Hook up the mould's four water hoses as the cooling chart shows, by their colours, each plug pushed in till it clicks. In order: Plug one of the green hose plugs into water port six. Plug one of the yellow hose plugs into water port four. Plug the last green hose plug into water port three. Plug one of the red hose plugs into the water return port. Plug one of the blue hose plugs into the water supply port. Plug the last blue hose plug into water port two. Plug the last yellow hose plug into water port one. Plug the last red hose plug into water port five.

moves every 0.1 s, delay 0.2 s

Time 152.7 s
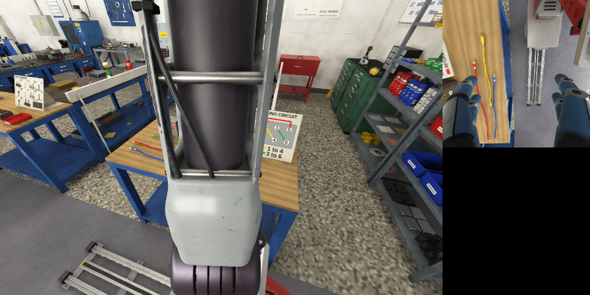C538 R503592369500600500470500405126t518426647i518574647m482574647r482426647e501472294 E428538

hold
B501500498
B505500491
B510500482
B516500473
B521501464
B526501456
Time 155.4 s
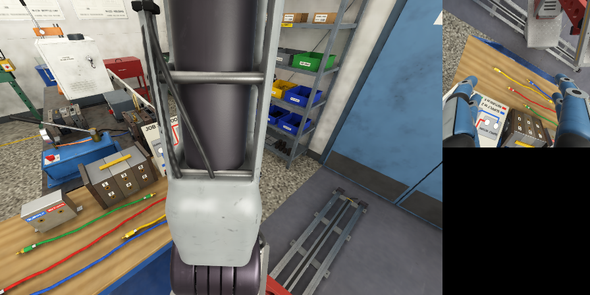C538 R503593369500600500470500405126t518426647i518574647m482574647r482426647e501472294 E428538

B505510480
B502506489
hold
hold
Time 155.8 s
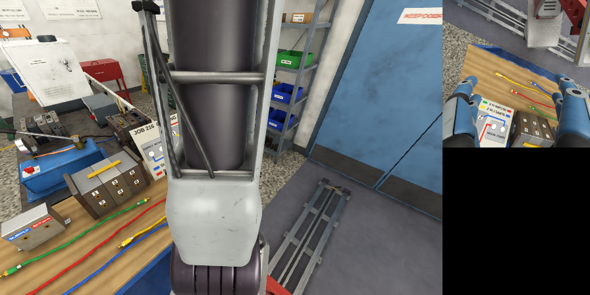C538 R503592369500600500470500405126t518426647i518574647m482574647r482426647e501472295 E428538

hold
hold
E501500
E516502
E544506
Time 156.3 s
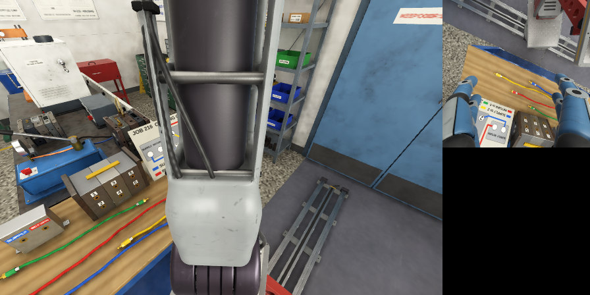C538 R503593369500600500470500405126t518426647i518574647m482574647r482426647e501472294 E428538

E579511
E608516
E625518
E625518
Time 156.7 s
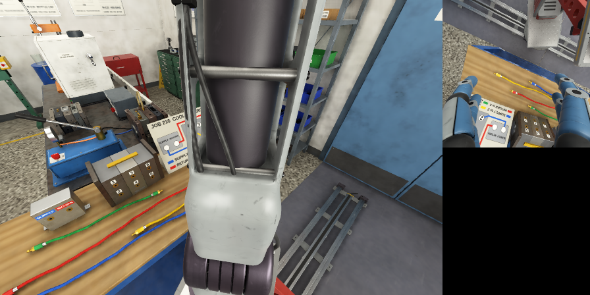C540 R532592366500600500451500413126t518426647i518574647m482574647r482426647e515471294 E440540

E608516
E576511
hold
hold
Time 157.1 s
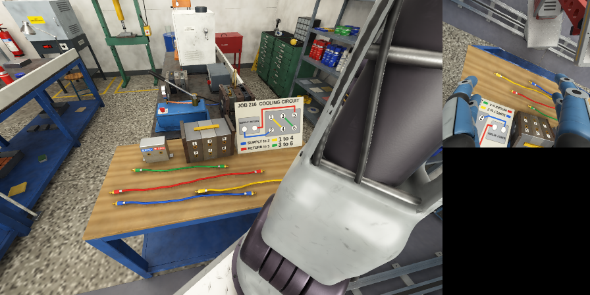C544 R595590336500600500414500448126t518426647i518574647m482574647r482426647e545469281 E469544

hold
hold
hold
hold
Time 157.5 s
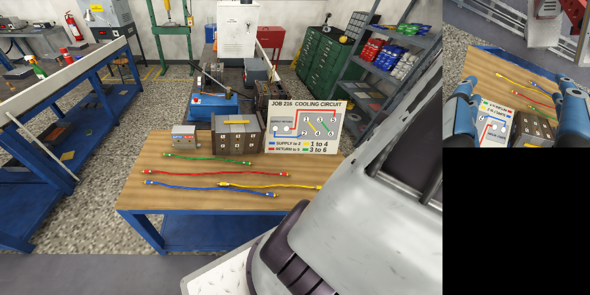C545 R605590326500600500410500457126t518426647i518574647m482574647r482426647e549469276 E475545

hold
R496504504500504500500t500503500i500497500m500497500r500503500
R490510510500508500500t500507500i500493500m500493500r500507500
R482519519500514500500t500510500i500491500m500491500r500509500
R475526526500521500500t500510500i500490500m500490500r500510500
R469532533500527500500t500509500i500490500m500490500r500510500
